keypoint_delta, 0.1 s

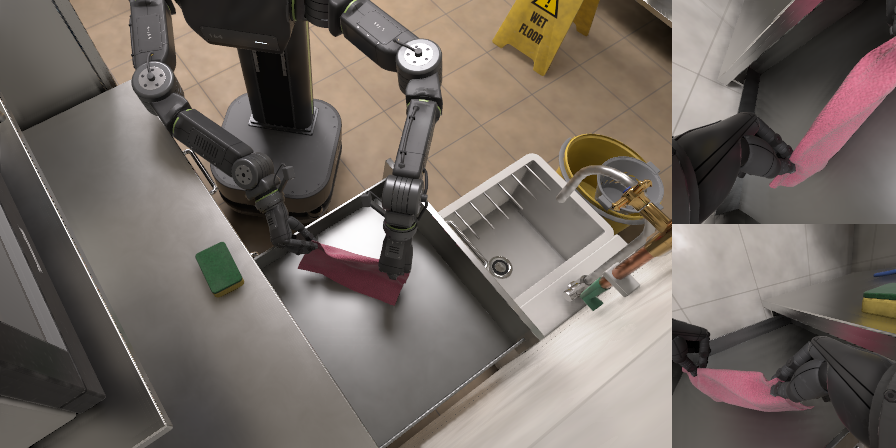R -53 1028 442, 78 60 -19, -22 -2 -97, 0, tips 13 32 106, 19 41 105, 7 41 107, -8 36 47, -18 35 43. L 120 1034 395, 20 97 10, 29 -15 95, 0, tips 10 -32 105, 20 -39 105, 3 -42 107, -8 -36 47, -18 -35 43. Camera 1141, 0 90 43, 100 0 0

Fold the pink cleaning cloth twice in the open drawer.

R506488516500502509501503509t501521492i498492496m497489494r500499500l500499500 L512488532501491534505496534t505479492i498506497m501511494r500500500l501501501
